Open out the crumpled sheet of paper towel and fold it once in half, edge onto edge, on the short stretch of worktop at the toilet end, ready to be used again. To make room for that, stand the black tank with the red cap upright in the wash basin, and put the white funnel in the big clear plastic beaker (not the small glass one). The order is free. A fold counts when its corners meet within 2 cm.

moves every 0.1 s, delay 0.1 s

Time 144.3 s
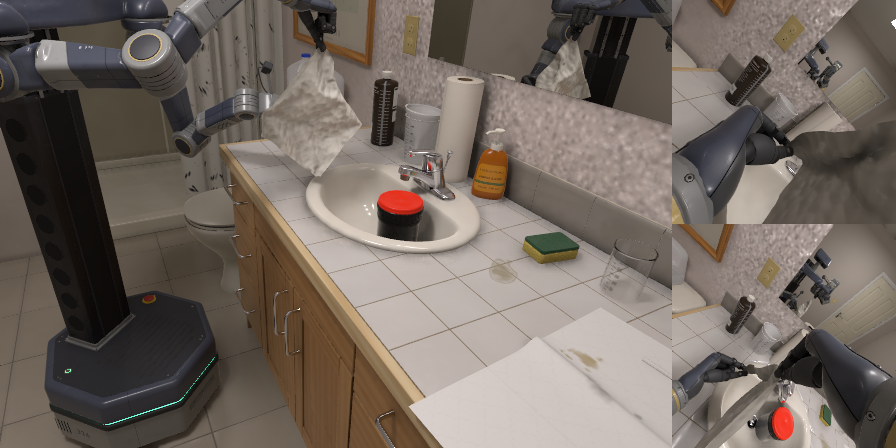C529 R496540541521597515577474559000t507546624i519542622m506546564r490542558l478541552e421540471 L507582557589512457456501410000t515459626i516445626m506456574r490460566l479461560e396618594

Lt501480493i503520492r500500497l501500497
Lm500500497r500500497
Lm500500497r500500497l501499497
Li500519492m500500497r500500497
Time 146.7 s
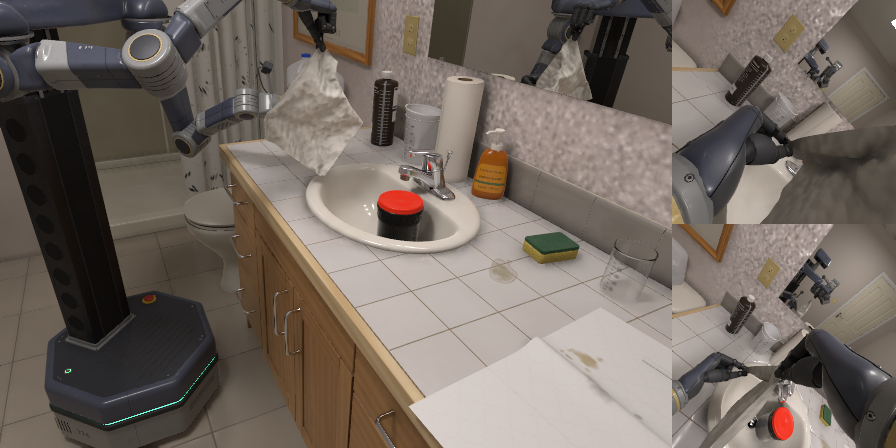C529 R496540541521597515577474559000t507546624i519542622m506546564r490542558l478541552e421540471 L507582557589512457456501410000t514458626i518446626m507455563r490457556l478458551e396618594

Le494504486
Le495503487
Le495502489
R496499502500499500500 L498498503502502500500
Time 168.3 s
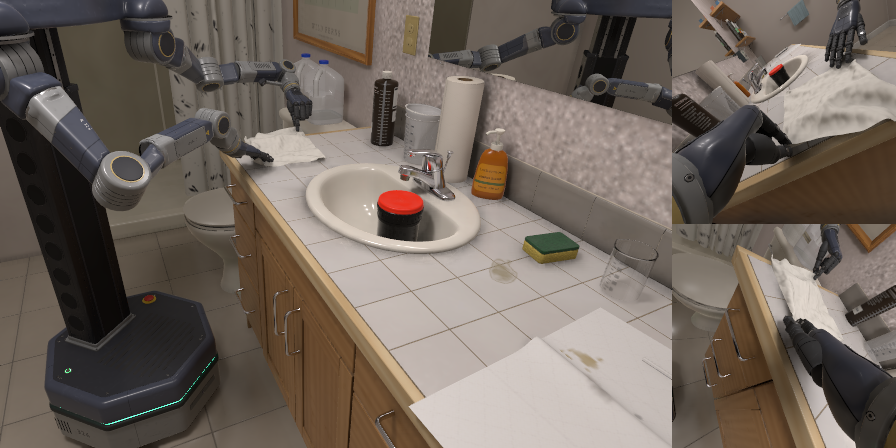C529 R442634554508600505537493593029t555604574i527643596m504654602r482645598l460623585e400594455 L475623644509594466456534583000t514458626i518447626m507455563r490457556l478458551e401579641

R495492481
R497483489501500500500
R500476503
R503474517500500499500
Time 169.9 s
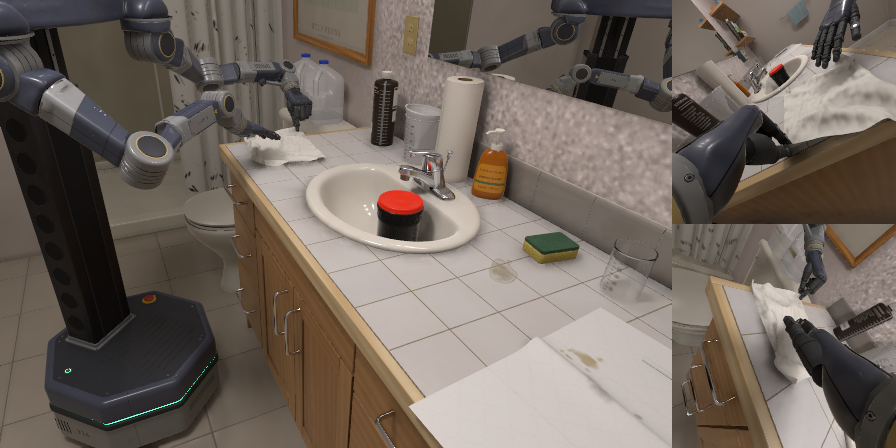C529 R446624574512599509540486591029t555604574i527643596m504654602r482645598l460623585e409588470 L475623644509594466456534583000t514458626i518447626m507455563r490457556l478458551e401579641

R499519504
R500520503502500499500
R500517502
R499513501 L499497498
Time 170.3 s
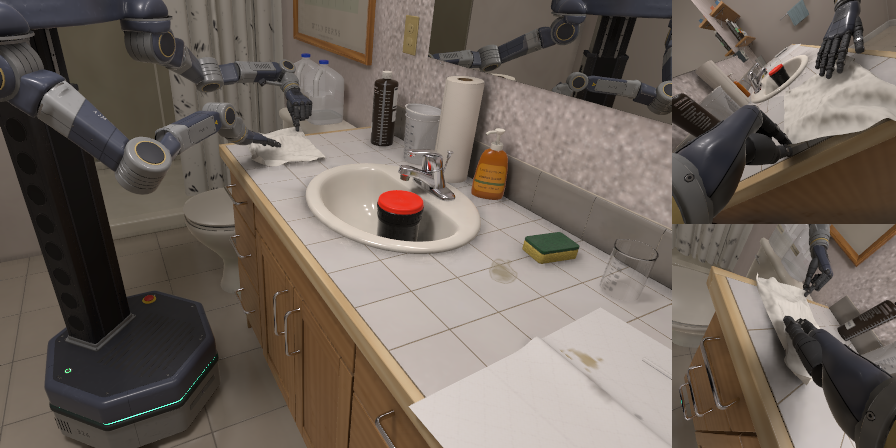C529 R446633576513598512540484590029t555604574i527643596m504654602r482645598l460623585e406592471 L475623644509594466456534583000t514458626i518447626m507455563r490457556l478458551e401579641

R499509500 L501488495503500502500
R499508499 L503478490506500503500
R499505499 L504471484509500504500e494489507
L505470480511500505500e497485508
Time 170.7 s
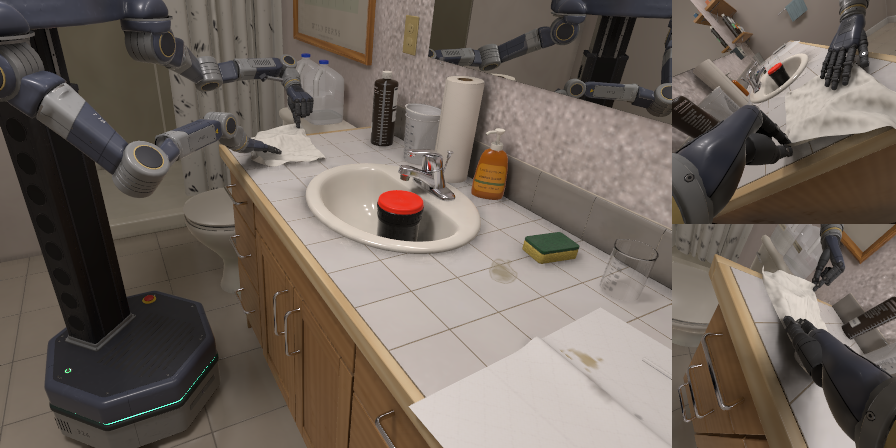C529 R446638576513598512540483590030t555604574i527643596m504654602r482645598l460623585e404594472 L476618642506595471455529585000t514458626i518447626m507455563r490457556l478458551e399578642

L507472477511500506500
R499500500500500500500m500498502 L509476475511500506500
L510479474511500506500
Rm501498502 L509482474511500506500
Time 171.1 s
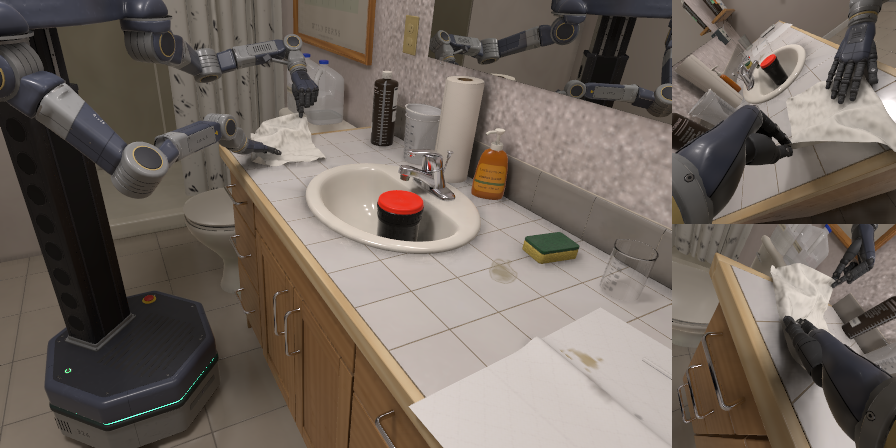C529 R446638576513598513540483590030t555604574i527643596m504655601r482645598l460623585e404594472 L479606633497599487453510588000t514458626i518447626m507455563r490457556l478458551e400572645

R499499499m501498502 L509486473512500505500
L509489473512500505500
Rm500497503 L510492472511500506500e523482496
L510496470511500506500e525481494
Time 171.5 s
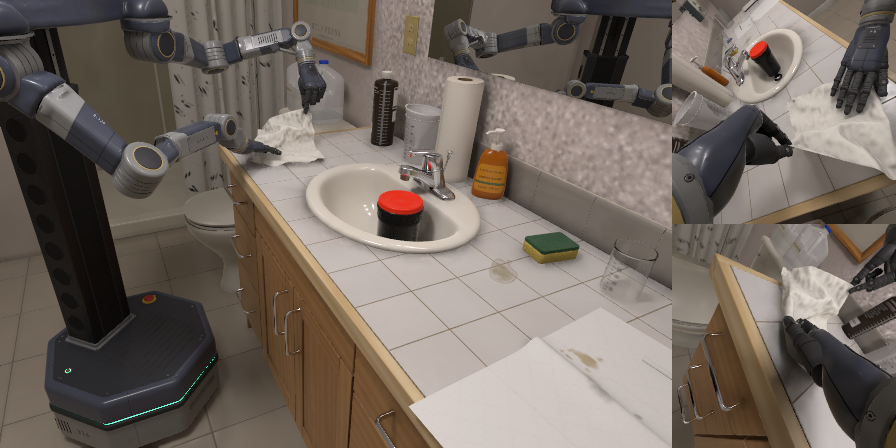C529 R446638576513598513540483590030t555604574i527643596m505654601r482645598l460623585e404594472 L484600623488599505453490588000t514458626i518447626m507455563r490457556l478458551e407565645

L511501469512500505500
L511505468512499505500
L510511467512500506500
L510516467511500506500
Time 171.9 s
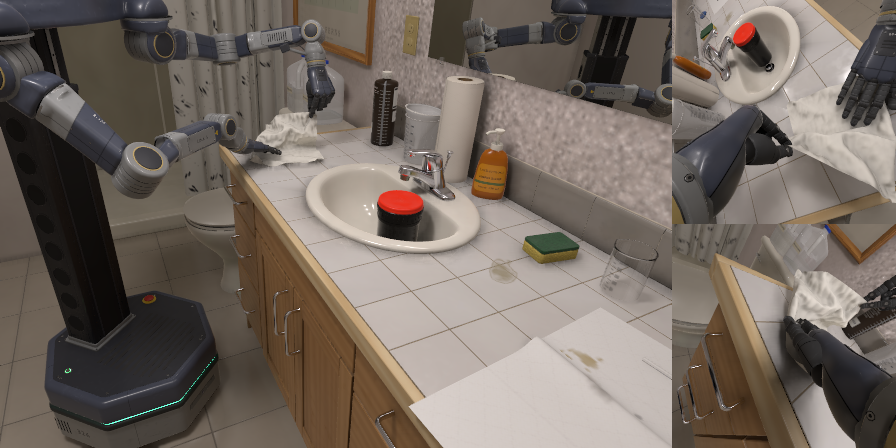C529 R446638576513598513539483590029t555604574i527643596m504653602r482645598l460623585e404594472 L489601610479595522455470584000t514458626i518447626m507455563r490457556l478458551e418559641

L509519470509500504500
L508521474508500503500
L506523478507500503500e519502482
L505523480506500503500e517504482
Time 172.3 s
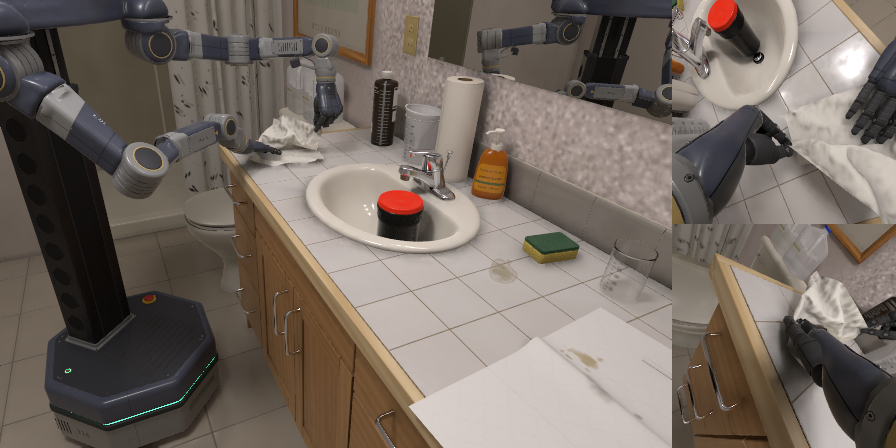C529 R446638576514598513539483590029t555604574i527643596m504653602r482645598l460623585e404594472 L494609597471589536458454578000t514458626i518447626m507455563r490457556l478458551e430558632

L504520484504500502500e513505485
L503516488503500501500
L501508493
Rm500498503
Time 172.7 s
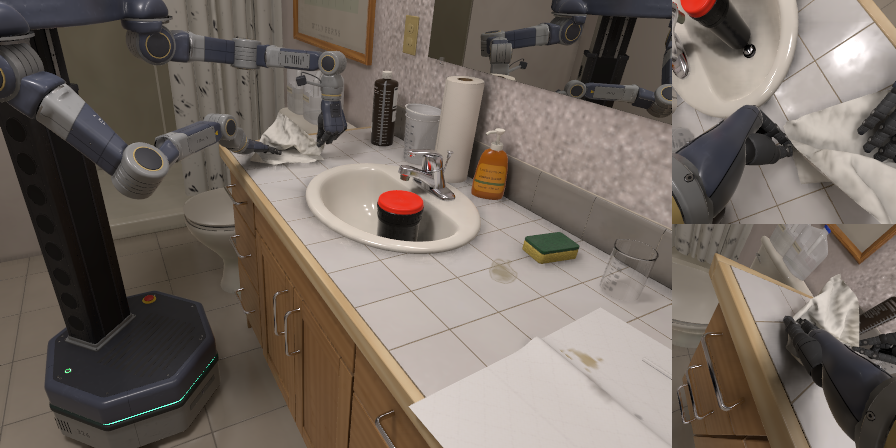C529 R446638576513598513539483590029t555604574i527643596m504653602r482645598l460623585e404594472 L496618591468585542460447575000t514458626i518447626m507455563r490457556l478458551e437560626

hold
L499499500500500500500
hold
hold
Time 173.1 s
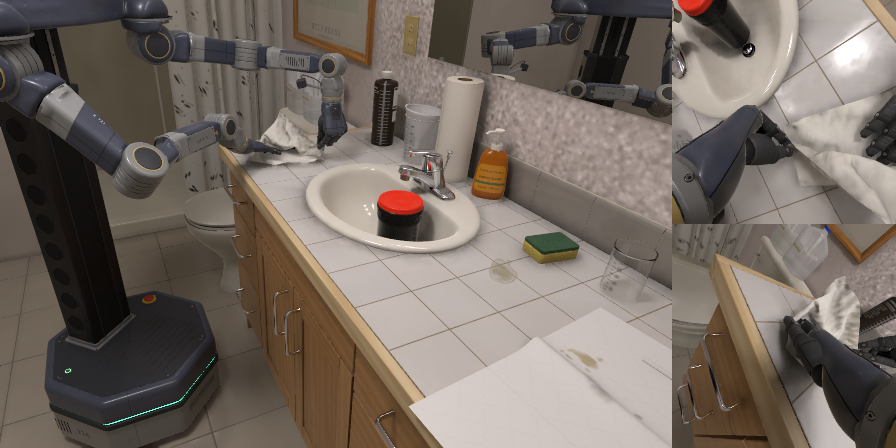C529 R446638576514598513539483590029t555604574i527643596m504653602r482645598l460623585e404594472 L496619590468585542460447575000t514458626i518447626m507455563r490457556l478458551e437560626

hold
hold
L499500493
L500502486
L501506484
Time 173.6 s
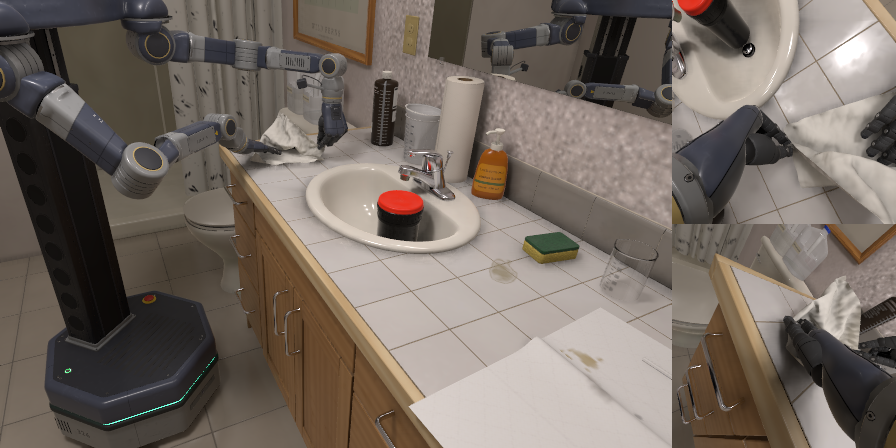C529 R446638576514598513539482590029t555604574i527643596m504653602r482645598l460623585e404594472 L496619589468585542460447575000t514458626i518447626m507455563r490457556l478458551e437560625

L501509486
L499510491
L498510496
L498509499
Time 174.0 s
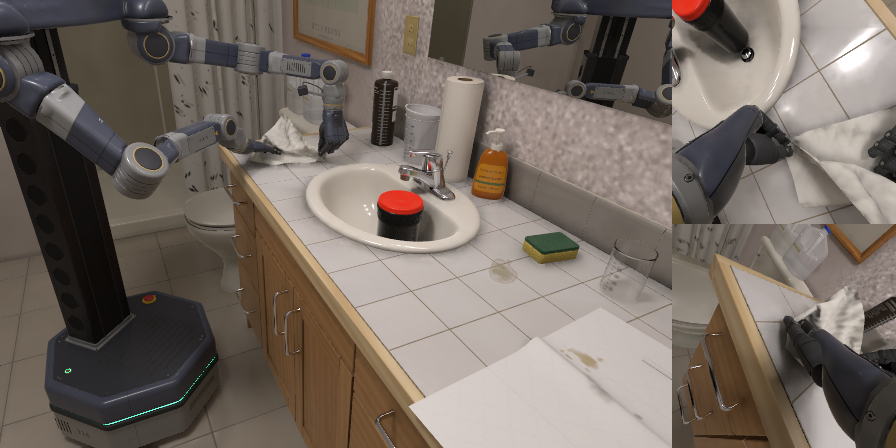C529 R446638576514598513539482590029t555604574i527643596m504654602r482645598l460623585e404594472 L497623584468584543460447575000t514458626i518447626m507455563r490457556l478458551e440562622

R498499499 L498508501
R496495494 L498504501
R493491488
R489489479499500500500m501500500e497500481
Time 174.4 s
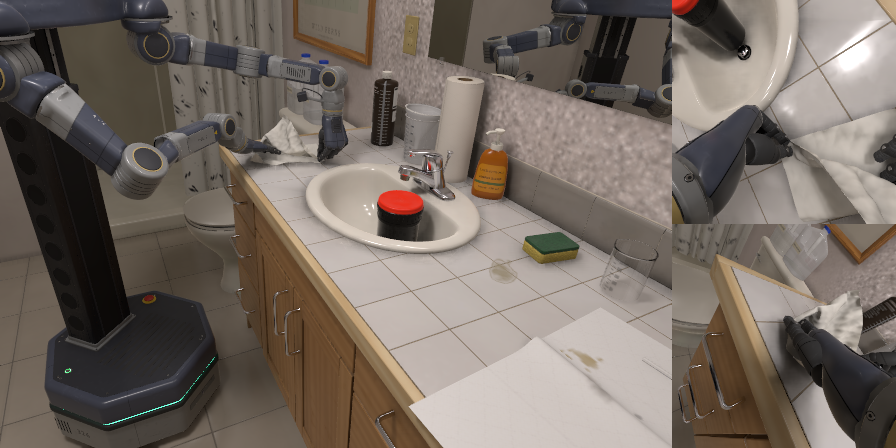C529 R446637575513598513540483590029t555604574i527643596m504652603r482645598l460623585e404595471 L497626584468585542460447575000t514458626i518447626m507455563r490457556l478458551e439564622

R485489472498500501500m500501498
R484488469498500501500m500502498
R483486469498499500500
R482479471497499499500
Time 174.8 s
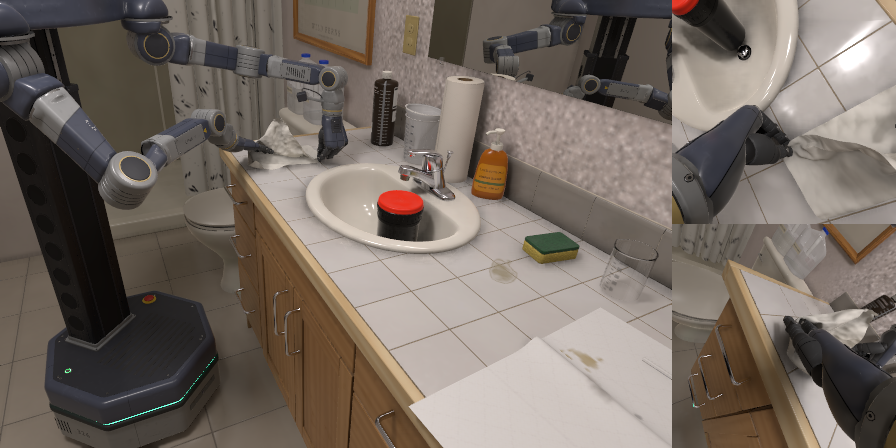C529 R441632564513599511540485590029t555604574i527643596m505653603r482645598l460623585e401596461 L497626584468585542460447575000t514458626i518447626m507455563r490457556l478458551e439565622

R481472475495498498500
R481465485495496495500e508485489
R483462496494494492500e516480497
R487465509495491489500e521479508
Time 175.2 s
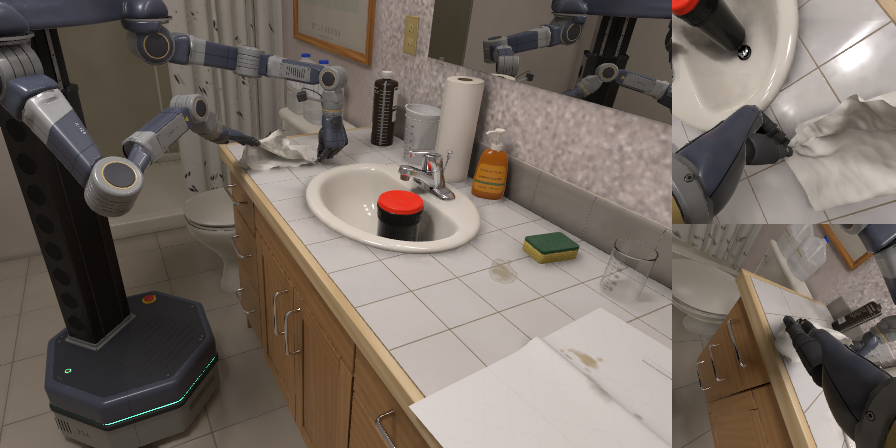C529 R433621553517598506536488592029t555604574i527643596m505654602r482645598l460623585e399594452 L497626584468585542460447575000t514458626i518447626m507455563r490457556l478458551e439564622

R491470520496489488500e522479516
R493473523496489487500e521479520
R493475523496489487500e520478520
R494477521497490488500e517481519
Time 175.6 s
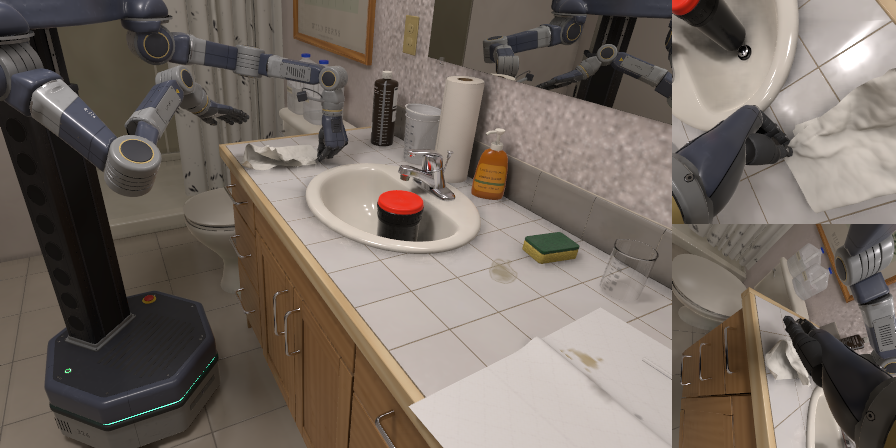C529 R430607560534594504520489597029t555604574i527643596m505654602r482645598l460623585e408584458 L497626584468585542460447575000t514458626i518447626m507455563r490457556l478458551e439564622

R495479518498491489500
R496484514498493491500
R496489509499496494500
R497494504
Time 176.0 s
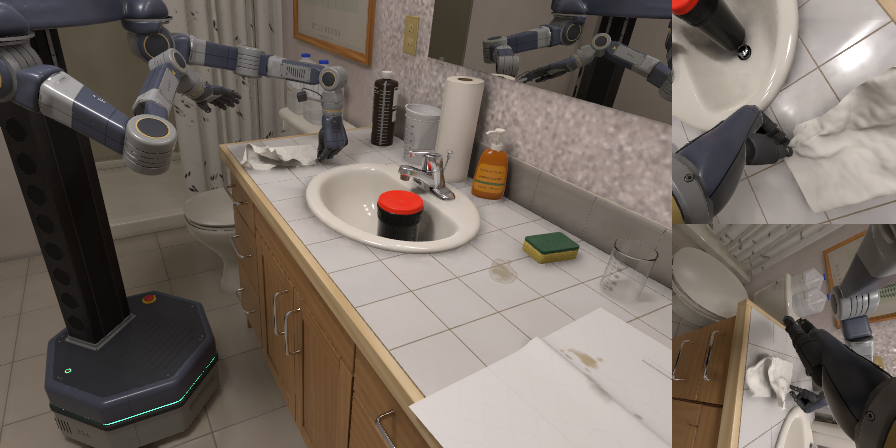C529 R428598568548587505505491600029t555604574i527643596m505654602r482645598l460623585e414577466 L497626584468585542460447575000t514458626i518447626m507455563r490457556l478458551e439565622

R498498501500499499500
hold
R499500499
hold
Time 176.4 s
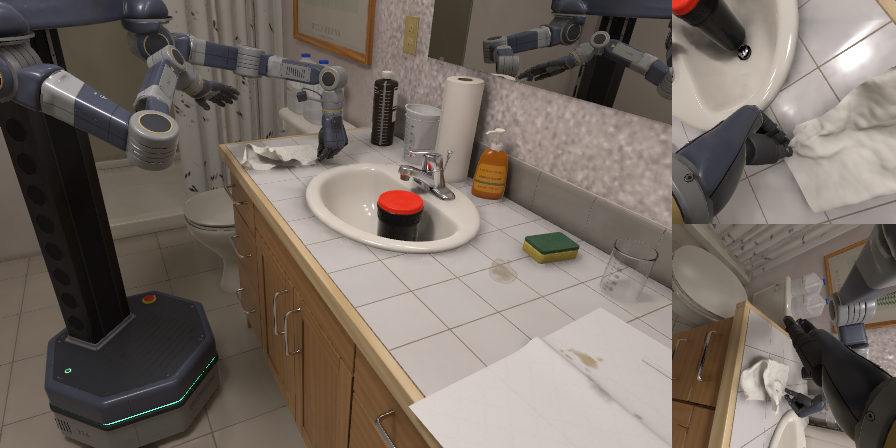C529 R428597569551586506503492600029t555604574i527643596m505654602r482645598l460623585e415576467 L497626584468585542460447575000t514458626i518447626m507455563r490457556l478458551e439565622

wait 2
Rt503498501i499499502m500499500
Rt519481512i496491511m499478516r500491508l500498502
Rt521452530i491477520m499431522r502450523l502481514
Rt499425544i490469522m501401490r506408503l511438514
Rt456411539i493472516m502421459r507412462l518422484
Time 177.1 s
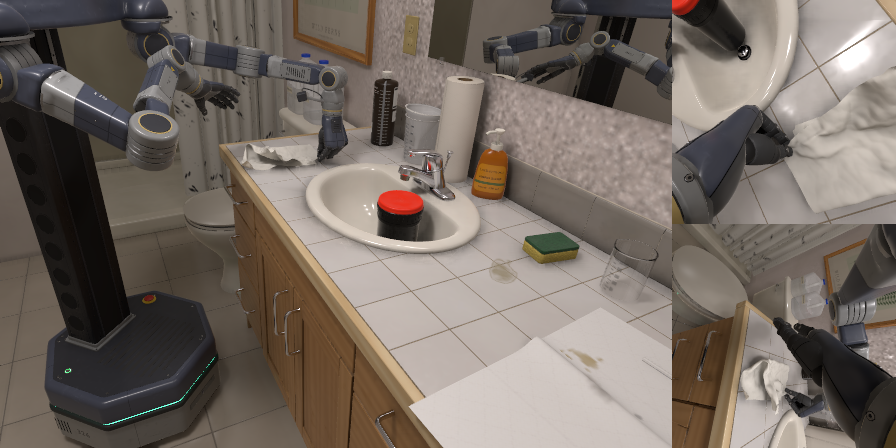C529 R428597569551586506503491600029t573585587i522633608m504624621r483628611l460617590e415576467 L497626584468585542460447575000t514458626i518447626m507455563r490457556l478458551e439565622

Rt442429520m504462453r505450451l514443461
Rt459458503m502492476l511480465
Rm500498491l504498486
Rt492494498r500500494l502500494
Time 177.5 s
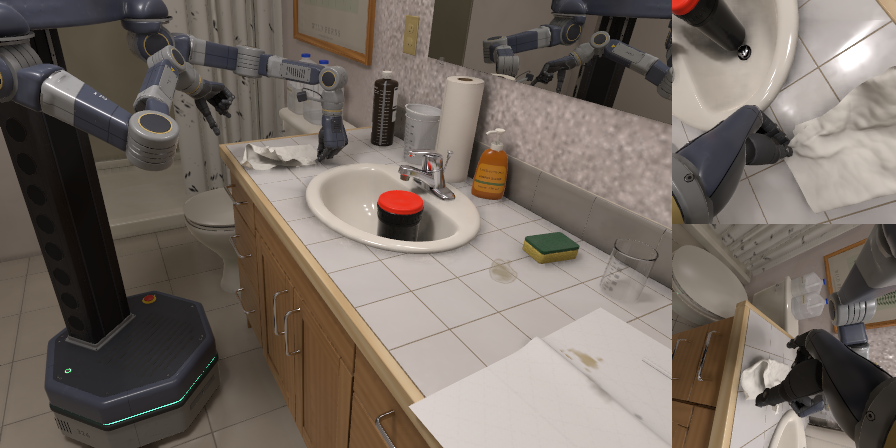C529 R428597569551586506503491600066t523494625i515606624m506544577r490540573l478539566e415576467 L497626584468585542460447575000t514458626i518447626m507455563r490457556l478458551e439565622

R500501499500499500500t494511501i500492502r500500495l501500496
R502504499499497499500t496516501i500489502
R504506499499496499500t499514501i500488501
R504507499499495498500t500510500i500489500
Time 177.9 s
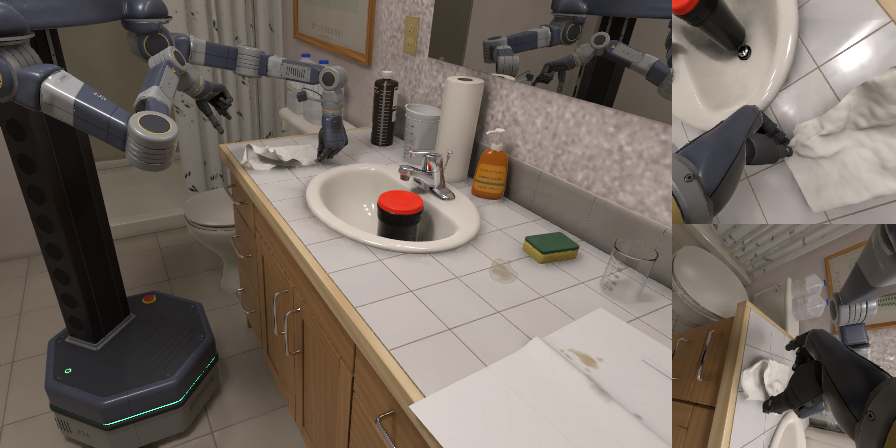C529 R429598569551586507501492600057t515499625i515598626m506544574r490540567l479539560e415576466 L497626584468585542460447575000t514458626i518447626m507455563r490457556l478458551e439565622

R504507498499495498500t500511500i500490500
R504507498499495498500t500512500i500490500
R504507499499495498500t500510500i500490500
R504507499499495498500t500509500i500489500
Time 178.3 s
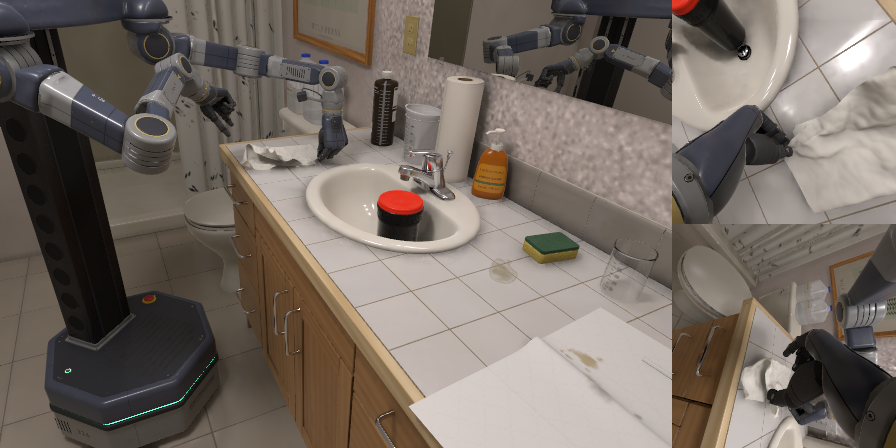C529 R431601569553585509493494600036t515513625i515584626m506544574r490540566l479539560e414577464 L497626584468585542460447575000t514458626i518447626m507455563r490457556l478458551e439565622

R504508499499495499500t500500499i500498499
R504508498499495499500t500506499i500493499m500500498r500501498l500500499
R504507498499495498500t500498500i500499500m501500500r500501500l500501500
R504507499499495498500t500504500i500494500m500500499r500500499l500500499
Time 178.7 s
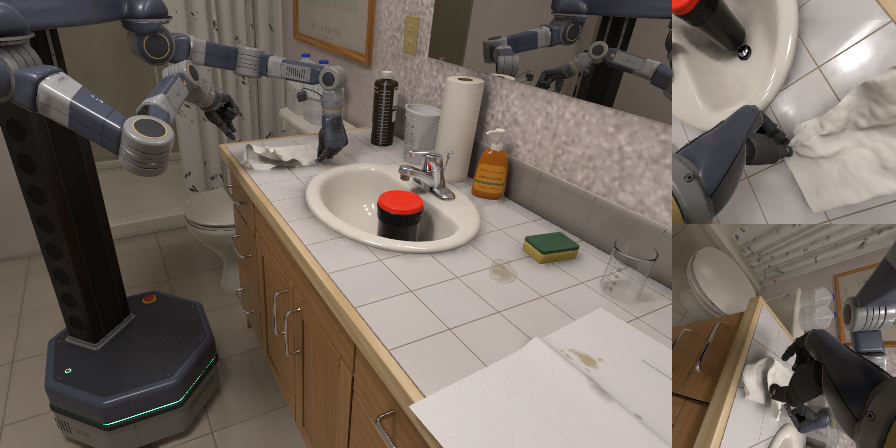C529 R434604569554584512485496599026t515519624i515576625m506544574r490540566l479539559e413577462 L497626584468585542460447575000t514458626i518447626m507455563r490457556l478458551e439565622

R504507499499495498500t500501500i500499500m500500501r500500501l500500501
R504507499499495498500t500505499i500495499r500499500l501500500
R504507499499495499500t499500500i500501500r500500501l500500501
R505508499499495498500e500496496
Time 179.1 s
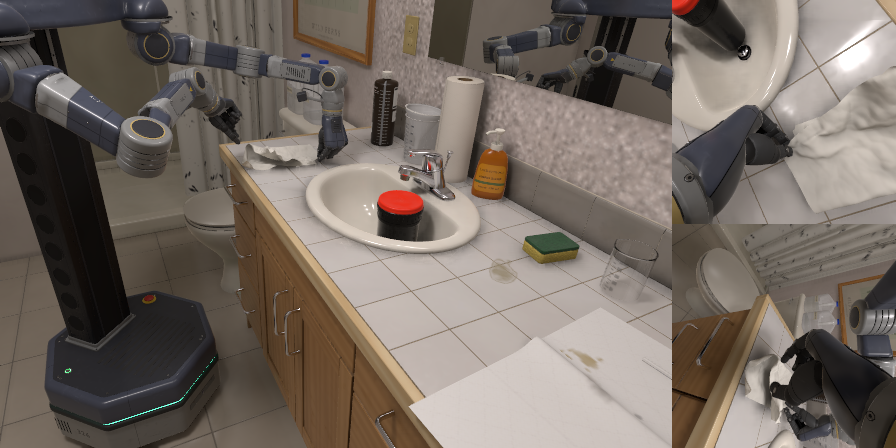C529 R436608569555582514477498597020t515522624i516571625m506543574r490540566l479539560e413577460 L497626584468585542460447575000t514458626i518447626m507455563r490457556l478458551e439565622

R506510499500495498500
R505511499500496499500t500499500
R505513500499497499500
R506513501499498499500
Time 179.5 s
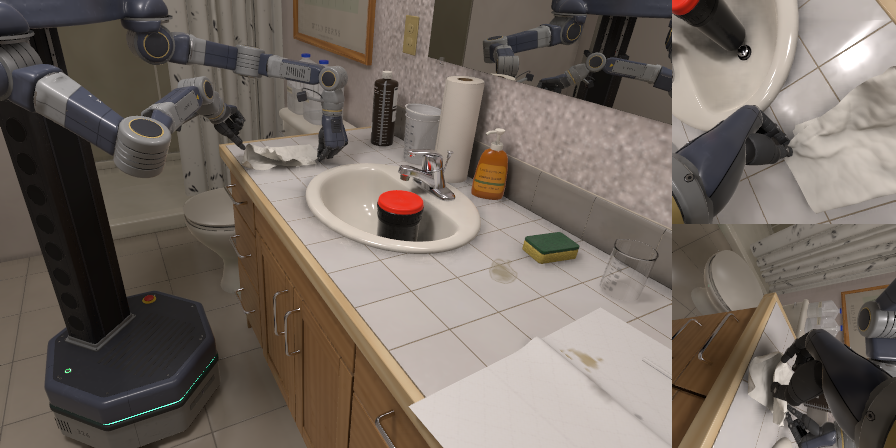C529 R439612569556581518470499596021t515522624i516572625m506543574r490540566l478539560e413577459 L497626584468585542460447575000t514458626i518447626m507455563r490457556l478458551e439564622

R505513502
R504513501
R504512501
R504511501
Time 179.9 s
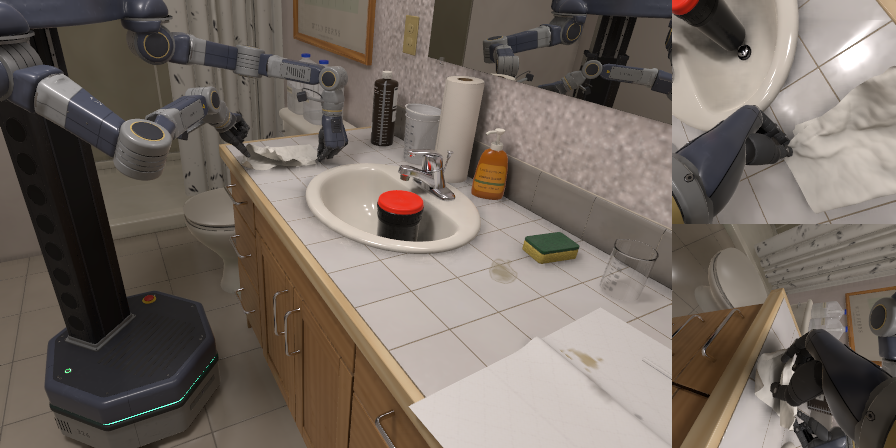C529 R442618570556581518469500595022t515521624i516573625m506543574r490540566l478539560e412579460 L497626584468585542460447575000t514458626i518447626m507455563r490457556l478458551e439564622

R502508501
R501503500
hold
hold
